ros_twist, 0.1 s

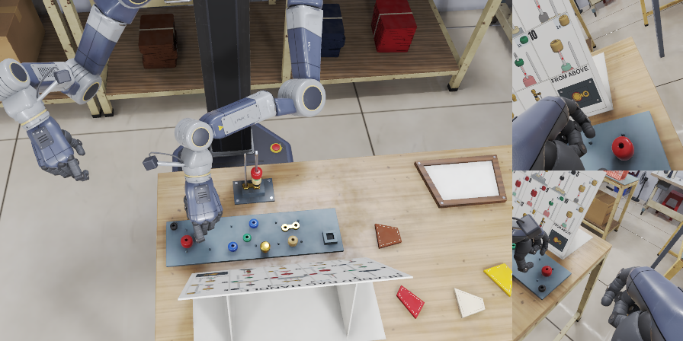R 461 -330 202, -9 33 -94, 96 26 0, 27, tips 16 18 107, 16 76 107, 6 44 74, -10 40 66, -21 39 59. L 564 -110 58, 5 -19 -98, -96 -26 1, 23, tips 17 -20 107, 16 -73 108, 6 -43 74, -10 -41 66, -21 -39 59. Base. Camera 1102 -10 1101, -55 5 -83, 9 100 0

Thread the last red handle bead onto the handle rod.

right_twist: {linear: {x: 0.000, y: 0.000, z: 0.000}, angular: {x: 0.00, y: 0.00, z: 0.00}}
right_gripper: {position: 0.028}
right_thumb: {thumb_x: 0.000, thumb_y: 0.000, thumb_z: 0.000}
right_index: {index_x: 0.000, index_y: 0.000, index_z: 0.000}
right_middle: {middle_x: 0.000, middle_y: 0.000, middle_z: 0.000}
right_ring: {ring_x: 0.000, ring_y: 0.000, ring_z: 0.000}
right_little: {little_x: 0.000, little_y: 0.000, little_z: 0.000}
left_twist: {linear: {x: 0.025, y: -0.032, z: -0.035}, angular: {x: 0.00, y: 0.04, z: 0.01}}
left_gripper: {position: 0.023}
left_thumb: {thumb_x: 0.000, thumb_y: 0.000, thumb_z: 0.000}
left_index: {index_x: 0.000, index_y: 0.000, index_z: 0.000}
left_middle: {middle_x: 0.000, middle_y: 0.000, middle_z: 0.000}
left_ring: {ring_x: 0.000, ring_y: 0.000, ring_z: 0.000}
left_little: {little_x: 0.000, little_y: 0.000, little_z: 0.000}
cmd_vel: {linear: {x: 0.000, y: 0.000}, angular: {z: 0.00}}
